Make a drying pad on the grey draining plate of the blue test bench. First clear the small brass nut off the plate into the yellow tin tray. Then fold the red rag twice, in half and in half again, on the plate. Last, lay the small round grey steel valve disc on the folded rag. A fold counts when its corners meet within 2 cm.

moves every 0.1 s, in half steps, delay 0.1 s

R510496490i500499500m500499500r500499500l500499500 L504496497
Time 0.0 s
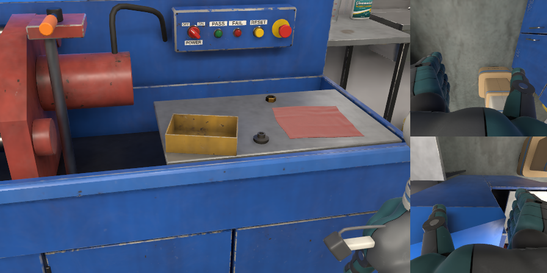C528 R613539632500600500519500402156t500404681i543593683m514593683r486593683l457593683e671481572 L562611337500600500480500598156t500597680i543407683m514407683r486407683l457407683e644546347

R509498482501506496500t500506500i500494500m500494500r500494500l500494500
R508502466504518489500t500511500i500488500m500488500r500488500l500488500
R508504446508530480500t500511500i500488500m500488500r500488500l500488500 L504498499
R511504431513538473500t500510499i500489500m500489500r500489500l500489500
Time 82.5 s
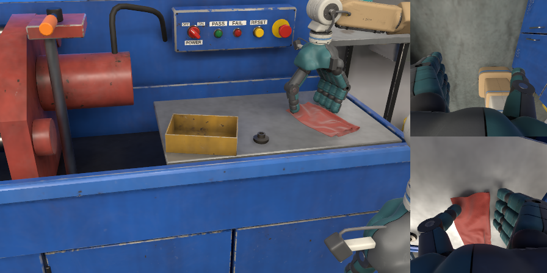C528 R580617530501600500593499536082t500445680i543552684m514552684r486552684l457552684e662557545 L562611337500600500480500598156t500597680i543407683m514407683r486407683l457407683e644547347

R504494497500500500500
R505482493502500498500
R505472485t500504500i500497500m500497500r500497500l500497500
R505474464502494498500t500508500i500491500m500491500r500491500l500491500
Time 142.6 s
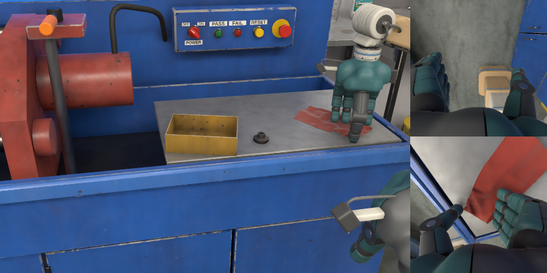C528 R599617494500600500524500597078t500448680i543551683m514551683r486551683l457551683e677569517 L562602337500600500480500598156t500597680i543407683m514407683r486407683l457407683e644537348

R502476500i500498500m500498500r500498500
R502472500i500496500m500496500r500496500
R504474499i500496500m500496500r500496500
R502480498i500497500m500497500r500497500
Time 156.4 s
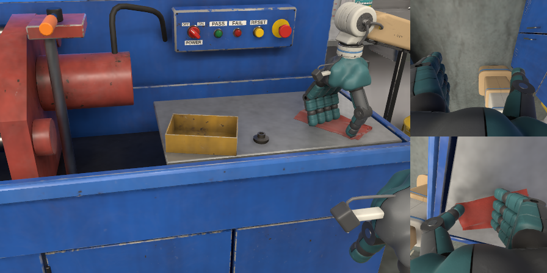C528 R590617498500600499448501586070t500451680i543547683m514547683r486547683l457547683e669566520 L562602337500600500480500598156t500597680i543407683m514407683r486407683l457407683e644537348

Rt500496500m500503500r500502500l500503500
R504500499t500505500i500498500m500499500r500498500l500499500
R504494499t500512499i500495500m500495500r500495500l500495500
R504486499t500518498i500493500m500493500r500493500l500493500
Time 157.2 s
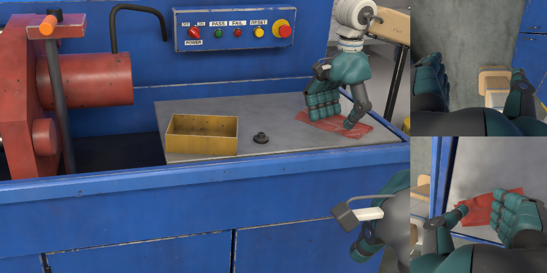C528 R590613499500600499449501586058t500459679i543544683m514544683r486544683l457544683e668565522 L562601337500600500480500598156t500597680i543407683m514407683r486407683l457407683e645537347

R483484528
R485490527
R493492518
R499494504
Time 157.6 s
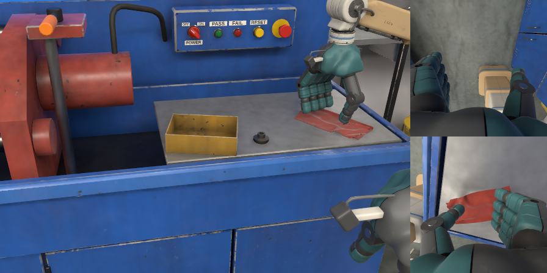C528 R586611505501600499449501586069t500451680i543547683m514547683r486547683l457547683e664561528 L562602337500600500480500598156t500597680i543407683m514407683r486407683l457407683e645537347

R502496498
hold
hold
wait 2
R502498500
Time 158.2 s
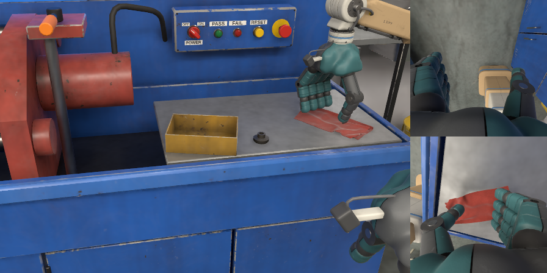C528 R586611505500600499449501586070t500451680i543547683m514547683r486547683l457547683e664560529 L562601337500600500480500598156t500597680i543407683m514407683r486407683l457407683e645537347

hold
hold
hold
R509496492t500506500i500495500m500495500r500495500l500495500
R515496485500502502500t500511500i500489500m500489500r500489500l500489500
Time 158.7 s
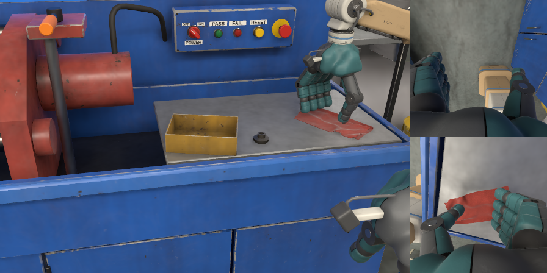C528 R586611506501600499449501586070t500451680i543547683m514547683r486547683l457547683e664560529 L562601337500600500480500598156t500597680i543407683m514407683r486407683l457407683e645537347

R520498480500506502500t500512500i500488500m500488500r500488500l500488500
R522498475500506502500t500512500i500488500m500488500r500488500l500488500
R521498473500504502500t500512500i500488500m500488500r500488500l500488500
R522498475500504500500t500512500i500489500m500489500r500489500l500489500
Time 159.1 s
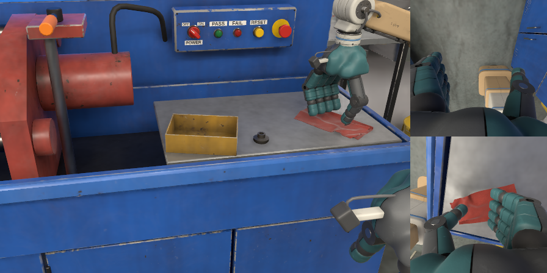C528 R589611502499600499451500587052t500459681i543537683m514537683r486537683l457537683e667563526 L562601337500600500480500598156t500597680i543407683m514407683r486407683l457407683e645537347

R522500475500506500500t500505499i500499500m500499500r500499500l500499500
R522500477500506502500t500502500i500499500m500499500r500499500l500499500
R522498475500504502500t500501500
R522498477500504500500t500508498i500496499m500496499r500496499l500496499
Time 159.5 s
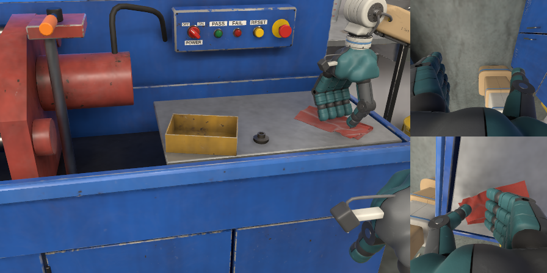C528 R594611496498600499455500589033t500469680i543528683m514528683r486528683l457528683e671566522 L562602337500600500480500598156t500597680i543407683m514407683r486407683l457407683e645537347

R522498475500504500500t500502500i500498500m500498500r500498500l500498500
R522500475500504502500t500503499i500499500m500499500r500499500l500499500
R517508482500504502500t500508497i500497499m500497499r500497499l500497499
R514516489500504500500t500500501i500501500m500501500r500501500l500501500
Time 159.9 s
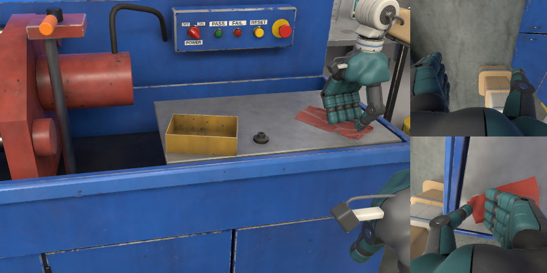C528 R598612491497600500457499591028t500472680i543526683m514526683r486526683l457526683e676569516 L562601337500600500480500598156t500597680i543407683m514407683r486407683l457407683e644537347

R507516495t500506499i500498500m500498500r500498500l500498500
R502514498t500511497i500495499m500495499r500495499l500495499
Rt500498501i500500501m500500501r500500501l500500501
R502500500t500500501i500501500m500501500r500501500l500501500
